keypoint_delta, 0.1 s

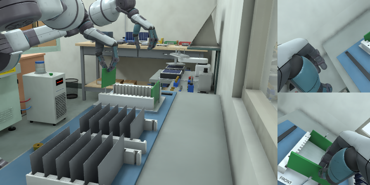R -129 188 1056, 6 100 -4, 97 -7 -25, 0, tips 21 48 153, 29 67 154, 6 67 154. L 30 126 1341, -1 100 0, -94 -1 34, 41, tips 22 -27 153, 30 -89 155, 6 -88 155. Base. Camera 351, 0 27 96, 100 -2 0

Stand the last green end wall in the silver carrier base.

R500506499496500504505500501t501523491i500484493m500491496 L500500500495500502504500499t500501500i500500500m500499500 B500500500
